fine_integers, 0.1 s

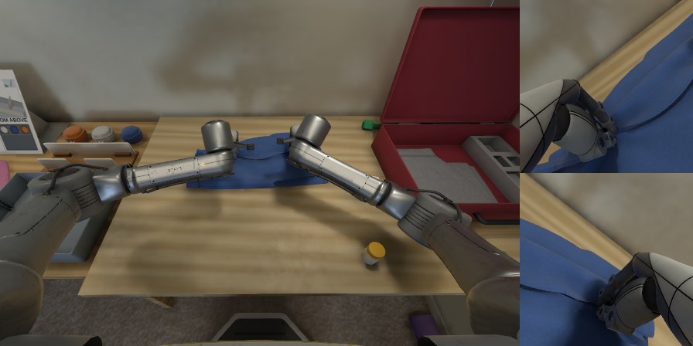R 715 -128 823, 6 0 -100, 100 0 6, 0, tips 18 45 132, 25 57 136, 4 55 135, -11 51 131. L 689 95 824, 6 0 -100, -100 0 -6, 0, tips 18 -45 133, 26 -58 136, 4 -58 135, -11 -52 132. Base. Head 0 50. Camera 132 0 1404, 63 0 -77, 0 -100 0
71472,-12759,82287,21840,21890,662,0,1778,4502,13244,2527,5748,13569,407,5478,13453,-1100,5130,13087,68898,9475,82400,-21874,21901,-664,0,1773,-4489,13274,2561,-5824,13610,355,-5753,13518,-1093,-5200,13163,0,0,0,-2,8806

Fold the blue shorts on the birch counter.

71790,-12759,82966,21838,21888,660,0,2278,8502,10844,1921,3044,12132,571,4219,12758,-1101,5122,13083,69216,9474,83082,-21850,21885,-636,0,2376,-8483,10840,1848,-3019,12105,508,-4369,12798,-1093,-5163,13149,19,2,0,-2,8812
